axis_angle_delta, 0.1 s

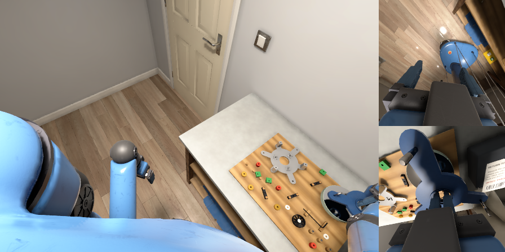R 431 -582 128, -21 20 -96, -69 -73 0, 11. L 265 286 156, 0 0 -100, 0 -100 0, 94. Base. Camera 99 19 881, 53 17 -83, 31 -95 0

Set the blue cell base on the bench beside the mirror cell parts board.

right position: 0.0 0.1 0.5; gripper: 2.6
left position: -0.1 0.1 0.0; rotation: -0.81 -0.59 0.00 0.1
base: 0.5 0.6 -0.3
